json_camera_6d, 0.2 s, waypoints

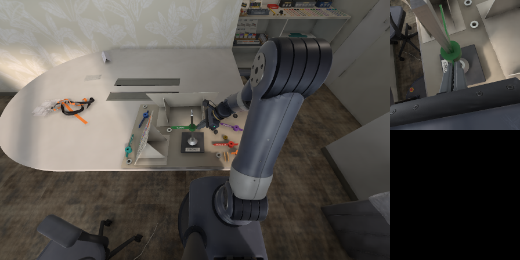R 23 -18 711, -64 43 64, 0 -83 55, 2. Base. Head 0 56. Camera 778, 0 -56 -83
{"arm": {"position": [0.023, -0.018, 0.711], "rotation": [-0.767, -0.352, -0.537, -0.005, -0.834, 0.552], "gripper": 0.002}, "base": [0.000, 0.000, 0.000], "head": [-0.002, 0.979]}

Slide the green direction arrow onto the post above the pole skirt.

{"arm": {"position": [0.022, -0.015, 0.716], "rotation": [-0.767, -0.360, -0.531, 0.005, -0.831, 0.557], "gripper": 0.000}, "base": [0.000, -0.001, 0.000], "head": [0.003, 0.979]}
